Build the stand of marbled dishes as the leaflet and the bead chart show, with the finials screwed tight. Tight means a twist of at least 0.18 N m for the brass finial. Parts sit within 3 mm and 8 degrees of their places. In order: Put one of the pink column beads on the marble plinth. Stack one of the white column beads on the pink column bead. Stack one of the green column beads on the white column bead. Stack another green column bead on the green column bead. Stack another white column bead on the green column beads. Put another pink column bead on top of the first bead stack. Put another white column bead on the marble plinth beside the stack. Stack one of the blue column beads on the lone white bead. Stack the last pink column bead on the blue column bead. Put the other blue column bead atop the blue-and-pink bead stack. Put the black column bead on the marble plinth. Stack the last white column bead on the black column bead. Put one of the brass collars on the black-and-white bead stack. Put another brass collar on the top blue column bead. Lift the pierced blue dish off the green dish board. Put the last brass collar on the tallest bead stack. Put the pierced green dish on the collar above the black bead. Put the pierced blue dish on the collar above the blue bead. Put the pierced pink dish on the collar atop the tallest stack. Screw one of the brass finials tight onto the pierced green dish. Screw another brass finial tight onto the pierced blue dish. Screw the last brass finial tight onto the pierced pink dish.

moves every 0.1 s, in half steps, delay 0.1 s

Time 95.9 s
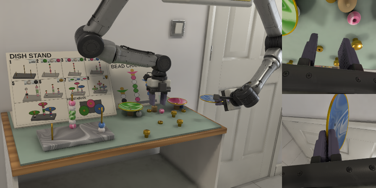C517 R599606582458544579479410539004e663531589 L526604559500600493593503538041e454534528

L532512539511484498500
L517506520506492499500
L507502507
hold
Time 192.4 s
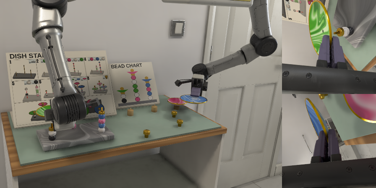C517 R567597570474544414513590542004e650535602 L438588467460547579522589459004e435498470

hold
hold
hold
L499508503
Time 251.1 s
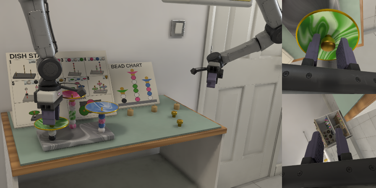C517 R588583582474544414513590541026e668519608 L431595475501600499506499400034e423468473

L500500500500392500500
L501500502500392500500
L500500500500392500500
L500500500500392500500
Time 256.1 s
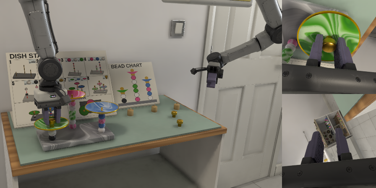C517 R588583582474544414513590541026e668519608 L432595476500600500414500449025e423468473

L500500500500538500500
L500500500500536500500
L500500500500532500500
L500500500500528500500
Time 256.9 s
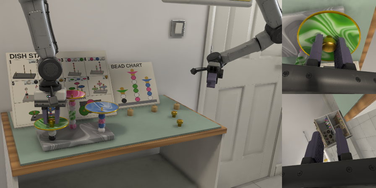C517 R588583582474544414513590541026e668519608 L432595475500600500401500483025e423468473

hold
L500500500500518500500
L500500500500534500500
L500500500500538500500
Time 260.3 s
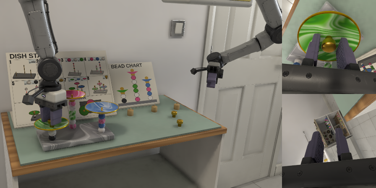C517 R588583582474544414513590541026e668519608 L432595475500600500413500549033e423468473

L500502500500394500500
L500502500500392500500
L502504499500392500500
L502502499500412500467
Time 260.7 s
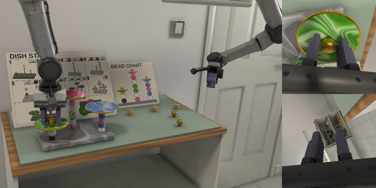C517 R588583582474544414513590542026e668519608 L432596475500600500403500475033e423468473

L501500502500450500500
L499500503500482500500
hold
hold
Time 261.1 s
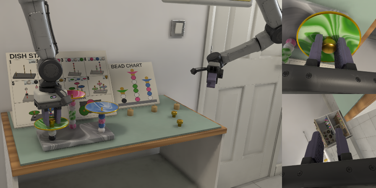C517 R588583582474544414513590541026e668519608 L432596476500600500416500445025e423469473

hold
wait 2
L500500500500512500500
L500500500500522500500
L500500500500528500500
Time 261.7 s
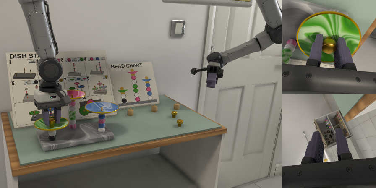C517 R588583582474544414513590541026e668519608 L432596476500600499414500449025e423469473

L500500500500528500500
L500500500500522500500
L502500499500516500500
L502500499500512500500
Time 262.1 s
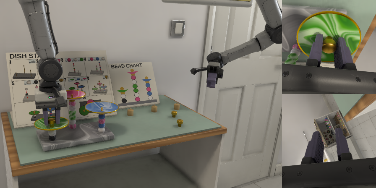C517 R588583582474544414513590541026e668519608 L432596476500600500407500464025e423469473

L502500499500510500500
L502502499500510500500
L502502499500512500500
L500502500500512500500
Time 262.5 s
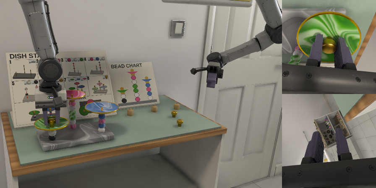C517 R587583582474544414513590541026e668519608 L432596475500600500404500471025e423469473

L500502500500510500500
L500502500500510500500
L500502500500510500500
L500502500500510500500
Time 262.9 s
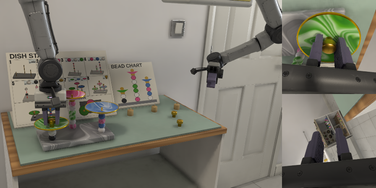C517 R588583582474544414513590541026e668519608 L432596475500600500403499477025e423469473

L500502500500512500500
L500502500500518500500
L500502500500524500500
L500502500500528500500
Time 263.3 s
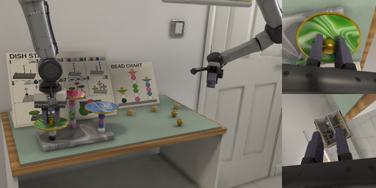C517 R588583582474544414513590541026e668519608 L432596475500600500401499487025e423469473

L500502500500530500500
L501502502500530500500
L501502502500528500500
L501502502500522500500
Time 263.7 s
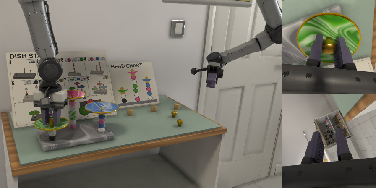C517 R587583582474544414513590541026e668519608 L432596475499600499400499507025e423469473

L501502502500514500500
L500502500500510500500
L500502500502510499500
L500502500500510500500
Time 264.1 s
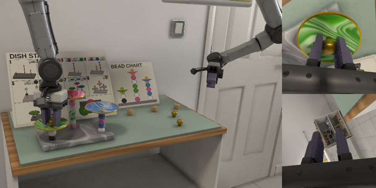C517 R588583582474544414513590541026e668519608 L432596475499600500401499517025e423469473

L500502500500512500500
L500500500500518500500
L502500499500522500500
L502500499500516500500
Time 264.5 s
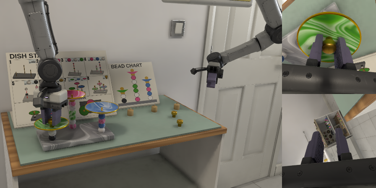C517 R588583582474544414513590541026e668519608 L432596475500600500404500527025e423469473

L500500500500508500500
hold
hold
L503500501500502500515
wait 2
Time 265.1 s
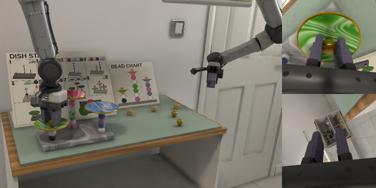C517 R587583582474544414513590541026e668519609 L432596475499600500405499532025e423469473

hold
hold
hold
L497498499
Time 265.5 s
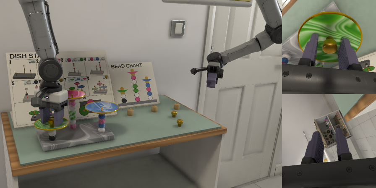C517 R588583582474544414513590542026e668519609 L432596475499600500405499532040e423469473

L500488500
L501472502500498500500
L512452504500492500500
L522434510500484500505
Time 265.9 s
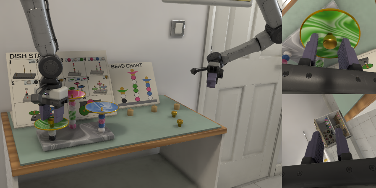C517 R588583582474544414513590541026e668519609 L432592475499600500405499531040e423466473

L539416518500476500500
L549408526500470500500
L561412533502466499500
L568428537501466497497
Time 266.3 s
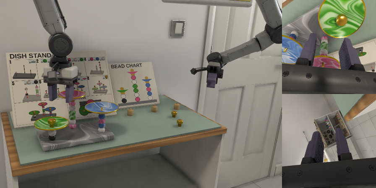C517 R588583582474544414513590541026e668519608 L441575480499600500401499513045e422451474

L569456535499470498500
L570484532500470500500
L573510534500468500500
L582524541502464499500
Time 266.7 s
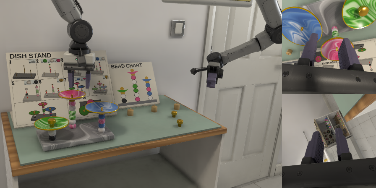C517 R588583582474544414513590541026e668519608 L455567487499600500400499491042e422446475

L591534544502464499500
L599536544500464500500
L601538548500464500500
L602540549500464500500e522632510
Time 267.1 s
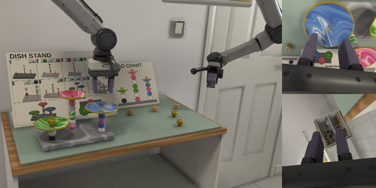C517 R588583582474544414513590542026e668519608 L474574496500600500406500465042e422465473

L601542548500466500500
L599542549500466500500
L600540546500464500500
L598540547500464500500
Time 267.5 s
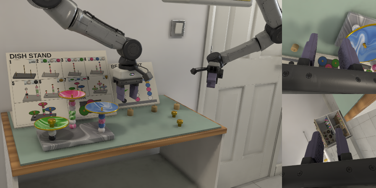C517 R588583582474544414513590541026e668519608 L495582506500600500418500443042e429492476

L599540549500466500500
L598542547500466500500
L599542549500464500500
L601542548500464500500
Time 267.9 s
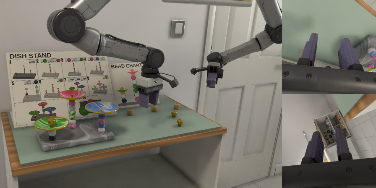C517 R588583582474544414513590542026e668519608 L516591516500600500435499424042e444517480

L602538549500464500500
L601536548500466500500
L591532544502468499500
L580528537502470499500
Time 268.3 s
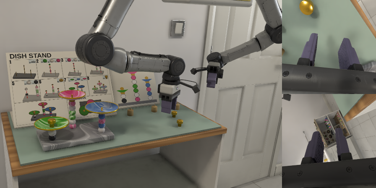C517 R588583582474544414513590542026e668519608 L537599527500600500457499410042e466535484

L559522527500478500500
L538514519500486500500
L517506508
hold
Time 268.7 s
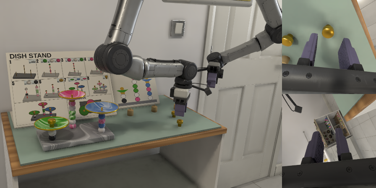C517 R588583582474544414513590542026e668519608 L548603532500600500470500404042e480541487

L500500500
hold
L500502500
L500510500
L500520500
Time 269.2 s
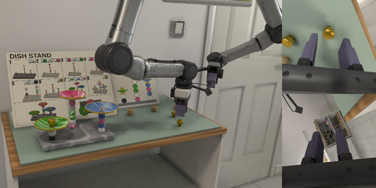C517 R588583582474544414513590541026e668519608 L548604532500600500470500405042e481542487

L498536501
L498546501
L498540501
L498528501
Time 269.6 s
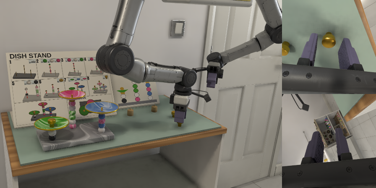C517 R588583582474544414513590542026e668519608 L548611532500600500470500405042e482542488

hold
L500504500
hold
L500500500500500500460
L500500500500500500460
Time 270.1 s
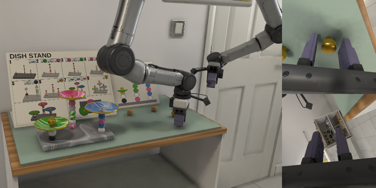C517 R588583582474544414513590542026e668519608 L547614532500600500470500405042e482543489

L500500500500500500460
L500500500500500500461
hold
hold
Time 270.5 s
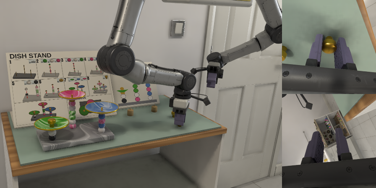C517 R588583582474544414513590541026e668519608 L547614532500600500470500405025e482543489

L500492500
L497480499
L490462495500492500500
L475444487500480500500
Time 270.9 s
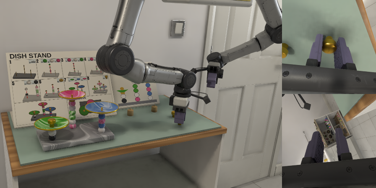C517 R588583582474544414513590541026e668519608 L547611532500600500471500404025e482542489

L462438481500472500500
L455448481500472500500
L450460477500472500500
L441470473500468500500
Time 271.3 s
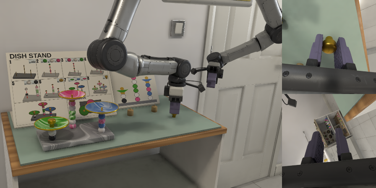C517 R588583582474544414513590541026e668519608 L539600528500600500489500401025e476538481

L429474466500464500500
L417472462500462500500
L411468459500460500500
L408468459500460500500
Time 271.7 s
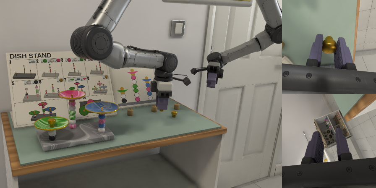C517 R588583582474544414513590541026e668519608 L524594521501600500515500401025e465528471

L411468459500460500500
L411466459500460500500
L409464460500460500500
L408464459498460501500
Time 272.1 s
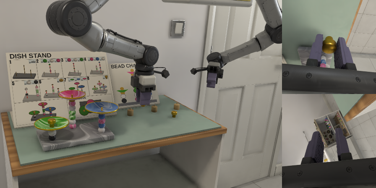C517 R588583582474544414513590541026e668519608 L505587512501600500543500410025e450510463

L408466459498460501500
L410468458500460500500
L416470460500462500500
L425474467500466500500
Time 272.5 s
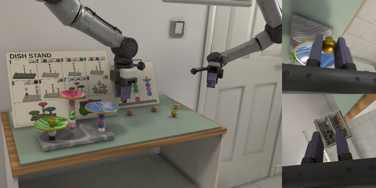C517 R588583582473544414513590541026e668519608 L486580504501600500567500426025e435488463

L438484473500472500500
L449496475500476500500
L463508478500478500500
L473520486498482501500
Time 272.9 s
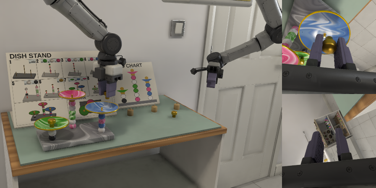C517 R588583582474544414513590541026e668519608 L474577498501600500581500441025e426472468

L483520492498490501500
L493510497500496500500
hold
hold
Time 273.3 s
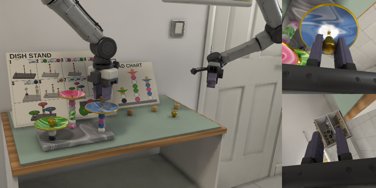C517 R588583582474544414513590541026e668519608 L471580497501600500585499447025e426471469

hold
L502500499500484500500
L502500499500464500500
L500500500500436500500
L498500501500412500500
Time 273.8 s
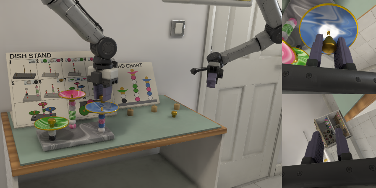C517 R588583582474544414513590542026e668519608 L471580496501600500590499457025e426471469

L499500498500396500500
L501500497500390500500
L500498500500388500500
L500498500500388500500
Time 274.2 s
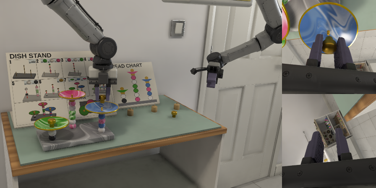C517 R588583582474544414513590541026e668519608 L471580496500600500597500526025e427471468

L500498500500390500500
L500500500500398500500
L500500500500422500500
L500502500500448500500
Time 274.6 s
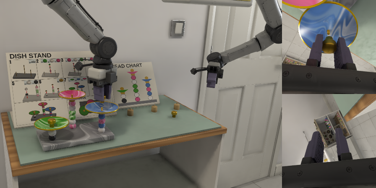C517 R588583582474544414513590541026e668519608 L471580496500600500551500586025e427471467

L502510499500474500500
L502518499
L502522499
L500522500500500500500
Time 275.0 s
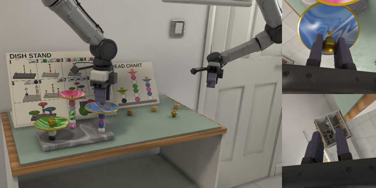C517 R588583582474544414513590541026e668519608 L471582496500600500529500596025e429473465

L500520500
L500514500
L500508500
hold
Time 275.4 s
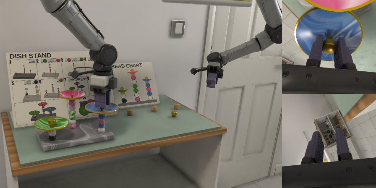C517 R588583582474544414513590542026e668519608 L471586496500600500529500596025e431477463

hold
L502500499500542500500
L502500499500584500500
L502500499500604500500
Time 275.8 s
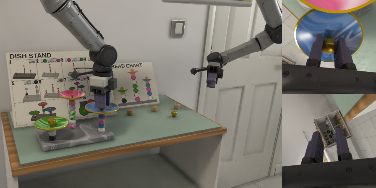C517 R587583582474544414513590541026e668519608 L471586496500600500538500592025e431477463

L502500499500604500500
L501500497500604500500
L501502497500604500500
L501502497500606500500
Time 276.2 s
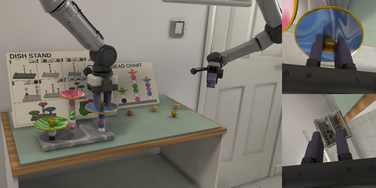C517 R587583582474544414513590542026e668519608 L471586496500600501591500542025e429477465

L499502498498606501500
L499502498498606501500
L499502498500604500500
L500502500500604500500
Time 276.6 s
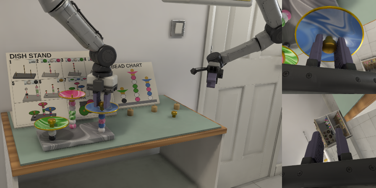C517 R587583582474544414513590542026e668519608 L470586496500600500595500468025e428477467

L500502500498604501500
L500502500498606501500
L498502501500606500500
L500502500500606500500
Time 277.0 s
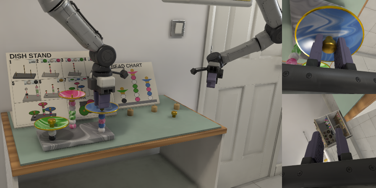C517 R587583582474544414513590542026e668519608 L470586496500600500547500412025e427477469

L500502500500604500500
L500502500500604500500
L501502502500606500500
L501502502500606500500
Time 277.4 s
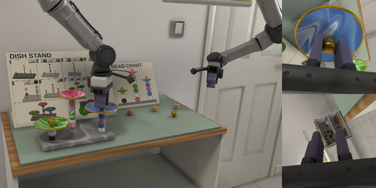C517 R587583582474544414513590542026e668519608 L471587496500600500474500404025e426477470

L501502502500606500500
L501502502500606500500
L501502502500606500500
L501502502500606500500
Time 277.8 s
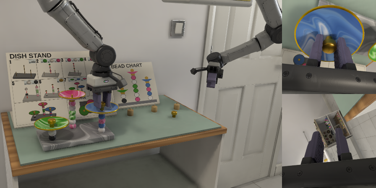C517 R587583582474544414513590541026e668519608 L471587496500600500414500449025e426477471

L501502502500606500500
L501502502500604500500
L501502502500598500515
L501502502500566500508
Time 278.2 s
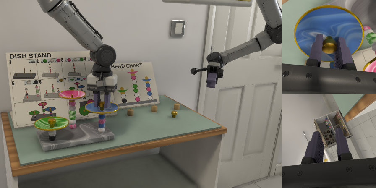C517 R588583582474544414513590541026e668519608 L471587496500600500402500522025e425477472

L501502502500532500500
L500502500
hold
hold
